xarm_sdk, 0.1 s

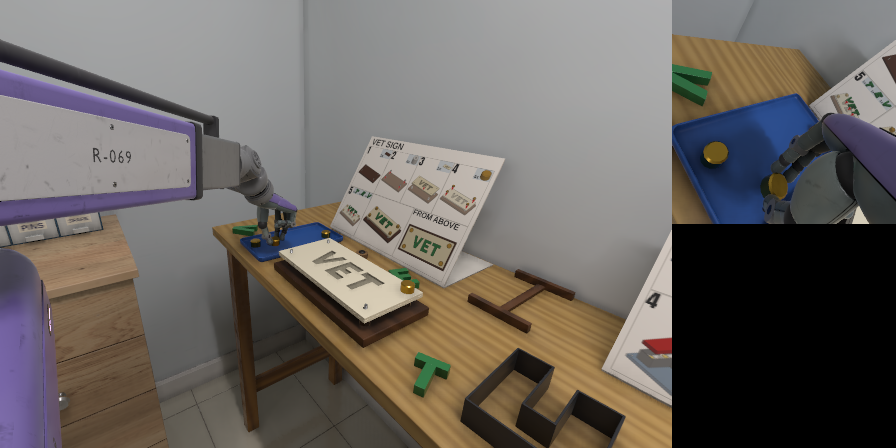R 571 486 46, 0 0 -100, 94 34 0, 21, tips 15 28 121, 23 64 122, 6 64 122, -8 30 74, -17 31 65. Base. Camera 186 -230 391, 59 73 -36, 78 -62 2
arm.set_servo_cartesian([570.6, 486.3, 45.7, -180.0, 0.0, 110.0])
arm.set_gripper_position(188)
arm.move_thumb(15.0, 28.2, 121.5)
arm.move_index(23.4, 63.5, 122.4)
arm.move_middle(6.3, 64.1, 122.1)
arm.move_ring(-8.5, 30.3, 74.1)
arm.move_little(-17.3, 30.9, 65.1)
base.move(0.0, 0.0, 0.0)

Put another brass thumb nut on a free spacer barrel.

arm.set_servo_cartesian([571.4, 486.7, 50.0, -179.9, 0.0, 110.0])
arm.set_gripper_position(47)
arm.move_thumb(16.0, 37.3, 118.5)
arm.move_index(22.4, 57.5, 121.4)
arm.move_middle(6.3, 60.3, 121.1)
arm.move_ring(-8.5, 29.3, 70.1)
arm.move_little(-16.3, 30.9, 61.1)
